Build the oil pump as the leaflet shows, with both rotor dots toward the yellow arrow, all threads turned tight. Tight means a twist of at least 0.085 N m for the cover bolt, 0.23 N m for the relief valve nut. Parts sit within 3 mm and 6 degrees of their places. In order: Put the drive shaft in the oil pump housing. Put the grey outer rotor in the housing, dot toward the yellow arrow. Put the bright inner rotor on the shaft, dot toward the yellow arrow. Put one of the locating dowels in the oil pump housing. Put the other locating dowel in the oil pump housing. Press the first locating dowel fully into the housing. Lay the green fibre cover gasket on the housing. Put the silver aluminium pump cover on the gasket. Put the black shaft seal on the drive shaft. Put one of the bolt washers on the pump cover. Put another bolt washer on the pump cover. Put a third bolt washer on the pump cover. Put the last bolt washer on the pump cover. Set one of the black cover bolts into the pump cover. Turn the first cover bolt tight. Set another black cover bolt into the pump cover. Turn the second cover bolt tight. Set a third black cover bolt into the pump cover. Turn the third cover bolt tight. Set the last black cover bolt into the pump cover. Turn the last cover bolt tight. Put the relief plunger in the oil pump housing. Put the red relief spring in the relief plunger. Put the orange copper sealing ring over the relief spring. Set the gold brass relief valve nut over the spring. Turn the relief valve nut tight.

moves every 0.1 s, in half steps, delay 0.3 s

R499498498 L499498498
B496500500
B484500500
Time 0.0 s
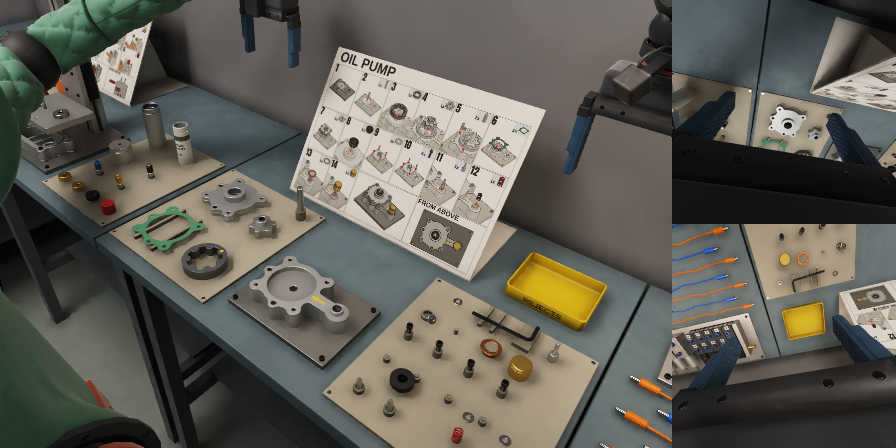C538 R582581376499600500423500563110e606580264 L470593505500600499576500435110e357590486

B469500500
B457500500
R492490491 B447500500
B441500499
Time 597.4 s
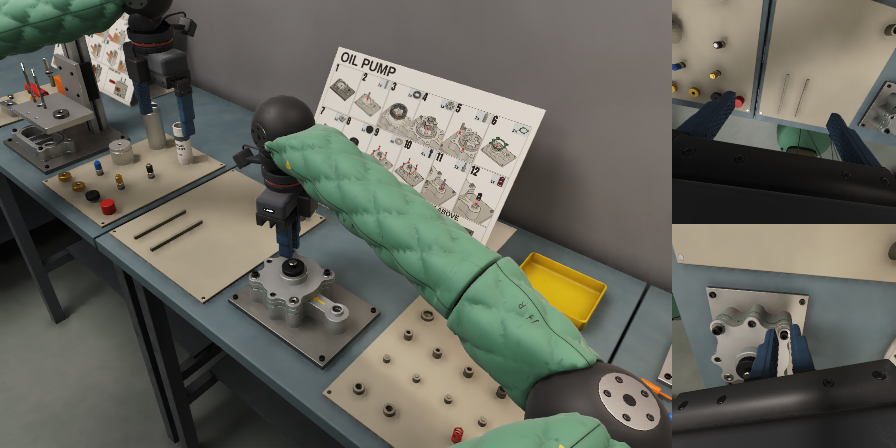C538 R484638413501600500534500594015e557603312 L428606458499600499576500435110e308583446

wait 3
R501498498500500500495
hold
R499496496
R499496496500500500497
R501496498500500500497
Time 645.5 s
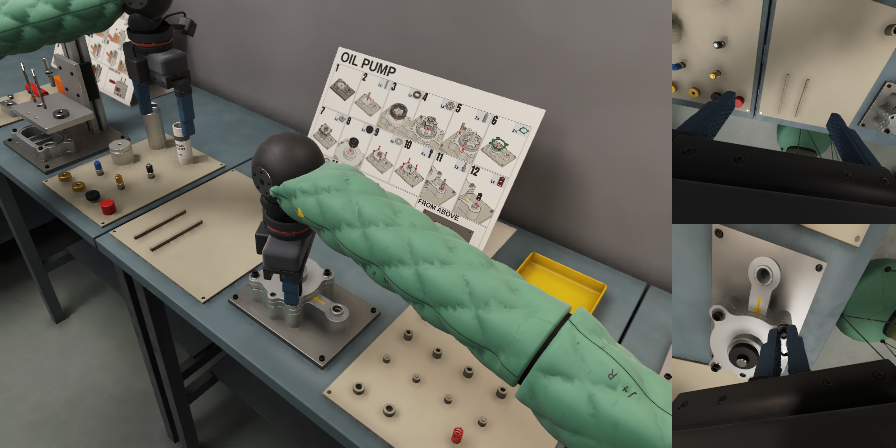C538 R487637384501600500483500401012e569595290 L428606458499600499576500435110e308583446

hold
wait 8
R499496498500488500500
R499496498500464500500
R499498496500444500500
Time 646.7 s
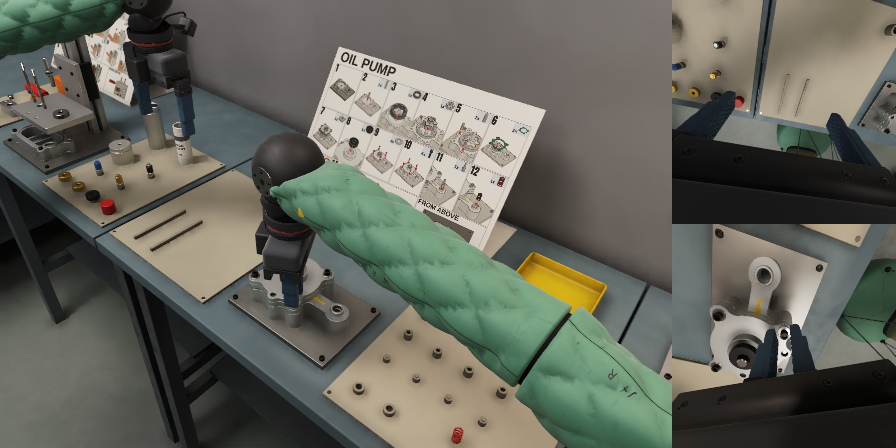C538 R487637384501600500483500401016e569595290 L428606458499600499576500435110e308583446

R501498496500438500500
R501498498500436500500
R501496498500434500500
R499498498500434500500
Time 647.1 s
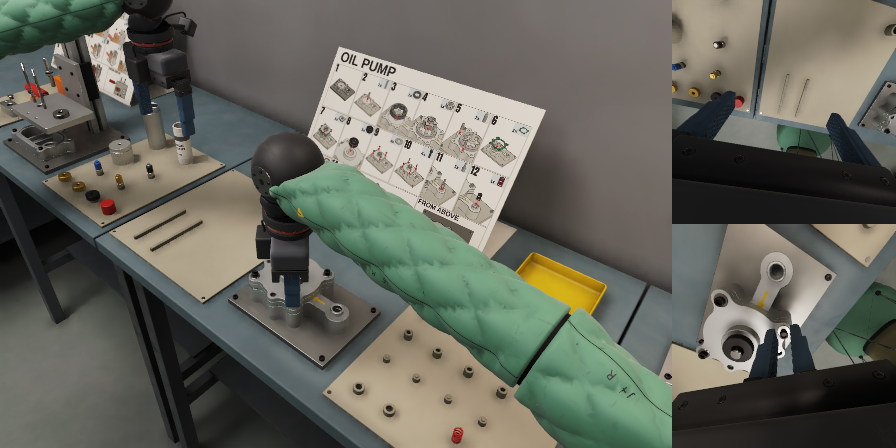C538 R488637384501600500516500401016e569596290 L428606458499600499576500435110e308583446

R501498498502436501500
R501498498502436501500
R501498498500434500500
R499498498501436498500
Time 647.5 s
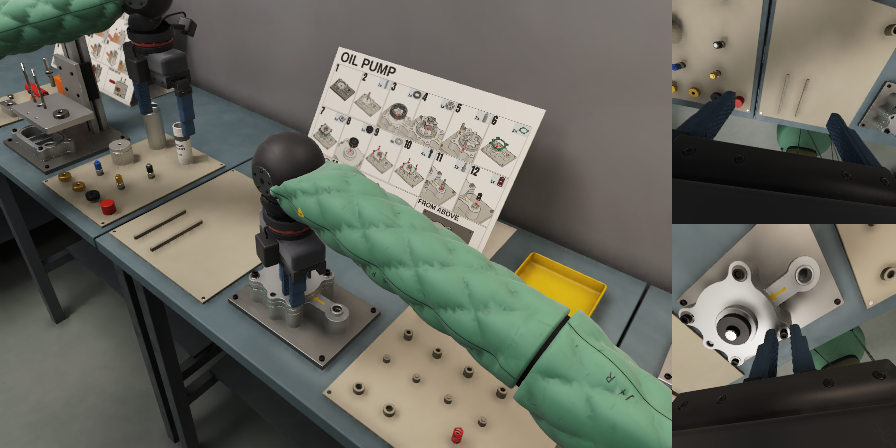C538 R488637385500600501559500419016e569597290 L428606458499600499576500435110e308583446

R499498498500434500500
R499496496500436500500
R499496496500436500500
R499496498500436500500
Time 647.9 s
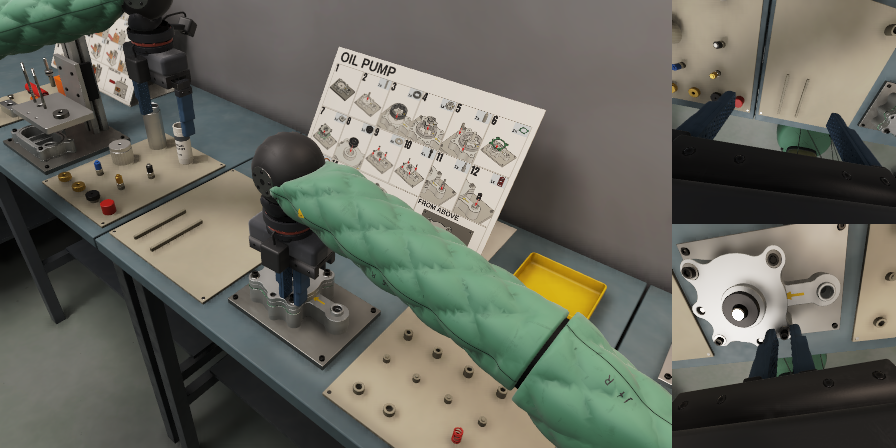C538 R488637385500600501589500455016e569598290 L428606458499600499576500435110e308583446

R501498498500436500500
R501498498500436500500
R501498498500434500500
R501496498500434500500
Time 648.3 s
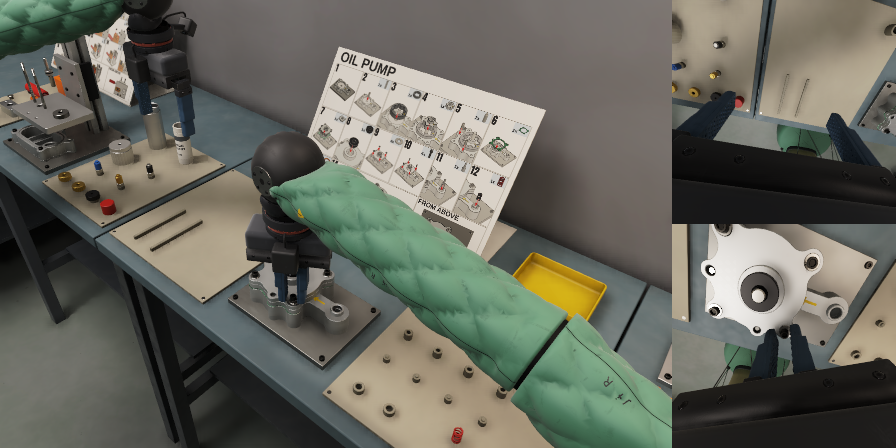C538 R488637385500600500600500499016e569599291 L428606458499600499576500435110e308583446

R501496496502434501500
R501498496502434501500
R501498496500436500500
R501498498501436498500
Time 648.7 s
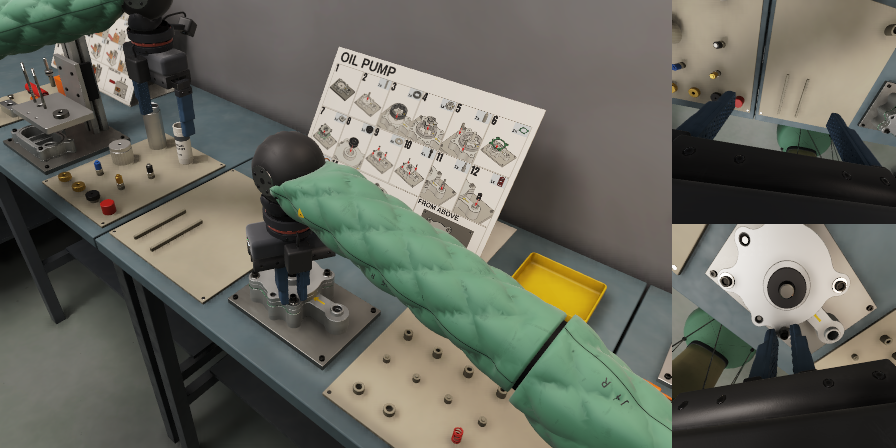C538 R488637386500600501589500545016e569600291 L428606458499600499576500435110e308583446

R501498498501436498500
R499498498500436500500
R499496498500436500500
R499498498500436500500
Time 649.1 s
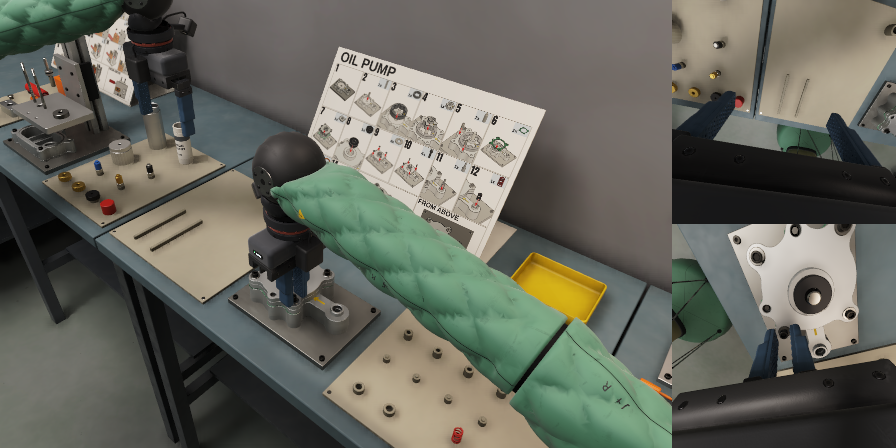C538 R487637386500600501560499580016e569600291 L428606458499600499576500435110e308583446

R501498498500448500500
R501498498500470500500
hold
hold
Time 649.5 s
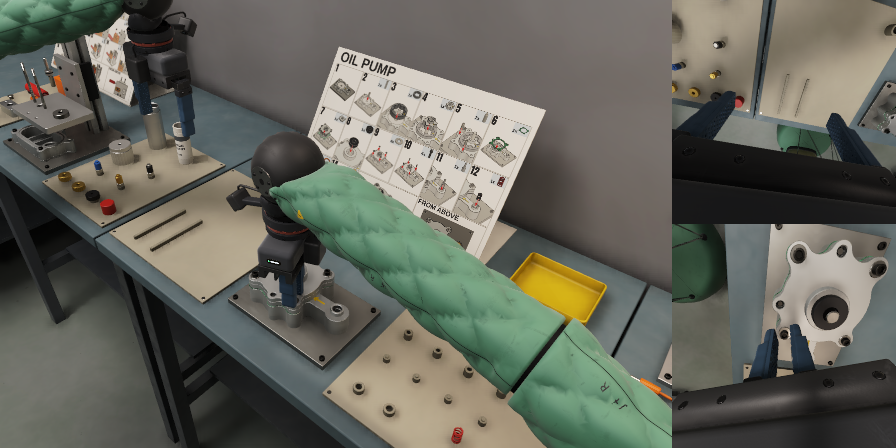C538 R487637386500600501521500598016e568601291 L428606458499600499576500435110e308583446

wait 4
R501496498500500500497
R501496498500500500497
hold
R501498498500500500497
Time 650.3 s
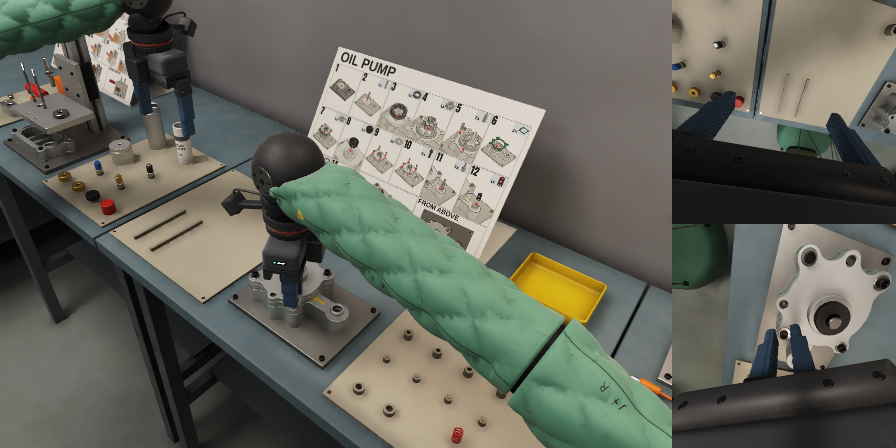C538 R487637386500600500517500599016e568601291 L428606458499600499576500435110e308583446

hold
R501498498500500500497
hold
R501498498
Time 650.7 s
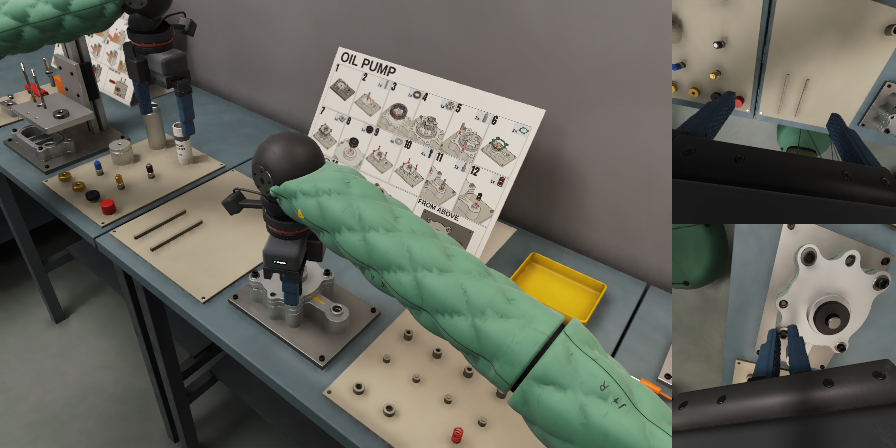C538 R487637386500600500517500599010e568601291 L428606458499600499576500435110e308583446

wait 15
R499498498502516501500
R499498498502546501500
R499498496500572500500
R499498496500582500500
